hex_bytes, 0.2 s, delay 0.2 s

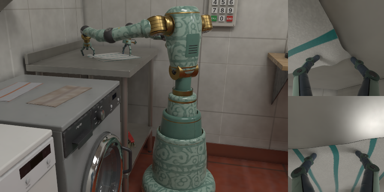R -117 316 1904, -14 98 -11, 61 -1 -79, 71, tips 0 -41 96, 0 40 97. L -369 316 1860, -4 93 37, -99 0 -10, 55, tips 0 32 96, 0 -34 96. Camera 1226, 0 31 95, 100 -1 0

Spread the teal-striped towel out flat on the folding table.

800800800800800800A4C80082F7FB8007CB7F4800806804800800800FFF8007F38178007D384B
